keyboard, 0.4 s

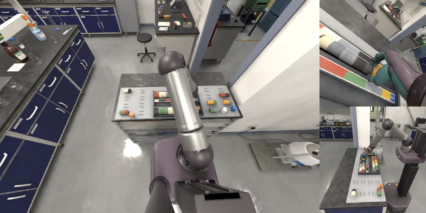R 195 751 563, 0 100 0, -2 0 100, 32, tips 14 24 124, 23 71 125, 6 71 125, -10 43 56, -22 42 51. Base. Camera 796, 0 86 51, 100 0 0

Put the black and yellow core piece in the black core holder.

> d6 r28 s2 z19 thumb 1 -10 0 index 0 9 0 middle 0 8 0 ring 0 -2 7 little 1 -2 6
